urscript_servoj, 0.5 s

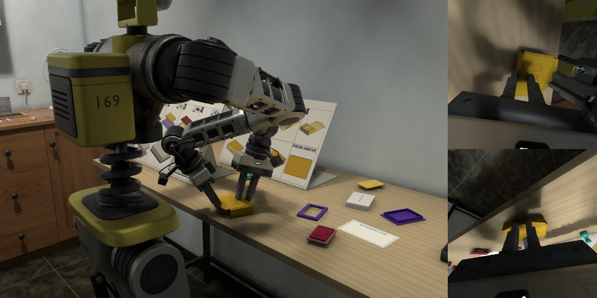R joints 74 -11 -121 113 -132 98 -29, 255 31 40, 48 -15 -87, 29 96 0, 16. L joints 86 6 -119 87 -76 69 -31, 337 5 38, -28 9 -95, -91 28 30, 22. Torso joints 478. Base. Camera -330 -755 461, 60 76 -27, 78 -62 -1
servoj([1.2834, -0.1851, -2.1198, 1.9666, -2.3033, 1.7093, -0.5098]) # right
rq_move(218) # right
servoj([1.4927, 0.0960, -2.0691, 1.5125, -1.3321, 1.2032, -0.5468]) # left
rq_move(205) # left
set_torso([0.478])
set_base([0.000, 0.000, 0.0000])

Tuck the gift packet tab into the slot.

servoj([1.2885, -0.1854, -2.1173, 1.9793, -2.3012, 1.7138, -0.5099]) # right
servoj([1.4889, 0.0947, -2.0707, 1.5085, -1.3338, 1.2015, -0.5487]) # left
set_base([0.000, 0.000, -0.0002])
